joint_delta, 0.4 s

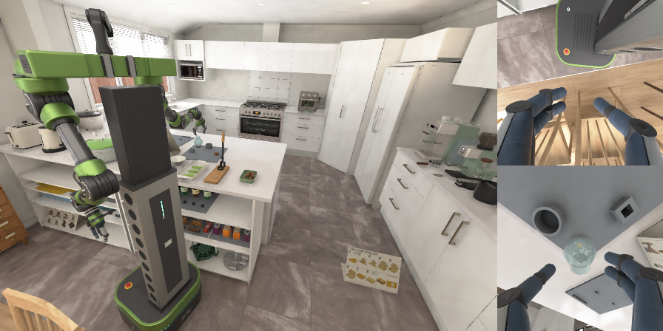R joints 66 47 51 -20 -60 -127, 381 -895 1067, 24 -8 -97, 33 95 0, 72, tips 0 -45 145, 12 43 146, -12 44 146. L joints -4 -51 116 3 -105 4, 41 217 841, 0 1 -100, -100 0 0, 40, tips 0 29 145, 12 -28 146, -12 -28 146. Torso joints 767. Base. Camera -993 537 1675, 44 -78 -44, -86 -51 4

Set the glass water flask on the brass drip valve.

R505486532508487489501t500500500i500500500m500500500 L523491501485510477501t500500500i500501500m500501500 B541482499
